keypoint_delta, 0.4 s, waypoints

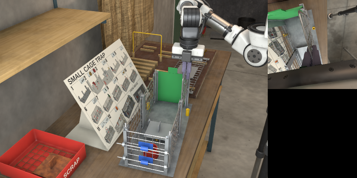R 187 522 975, 0 100 0, 95 0 -30, 3. Base. Camera 732, -1 51 86, 100 2 0

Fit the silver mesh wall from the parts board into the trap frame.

R500510499504500499495500502 B500500500
